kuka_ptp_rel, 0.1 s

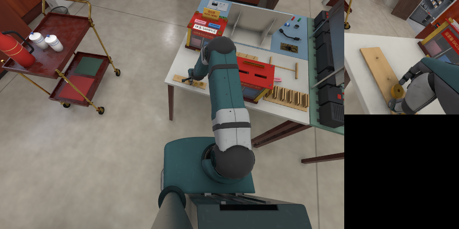R joints -2 71 87 -15 -2, 672 39 823, 0 -2 -100, 100 6 0, 23, tips 15 20 124, 15 74 125, 6 44 75. Torso joints 788. Base. Head 0 66. Camera 0 173 1716, 41 0 -91, 0 -100 0

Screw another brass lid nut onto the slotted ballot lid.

GRIP(18.2)
SET_thumb({thumb_x 0.1, thumb_y 2.3, thumb_z 0.1})
SET_index({index_x 0.0, index_y -2.6, index_z 0.0})
